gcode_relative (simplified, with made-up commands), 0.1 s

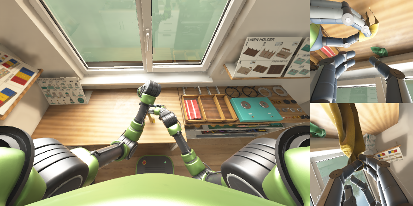R 483 62 1104, 41 83 -38, -80 53 29, 0, tips 0 -5 145, 12 2 147, -12 3 147. L 530 46 1151, 26 -14 -96, 39 92 -3, 32, tips 0 27 146, 12 -22 146, -12 -22 146. Base. Head 0 58. Camera 102 0 1779, 53 0 -85, 0 -100 0

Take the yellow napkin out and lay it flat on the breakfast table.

T1 G91 G1 X-0.9 Y-1.5 Z0.5 A-0.5 B0.0 C0.5 S0.0
T2 G91 G1 X1.3 Y3.6 Z2.0 A0.0 B0.0 C-1.5 S31.2
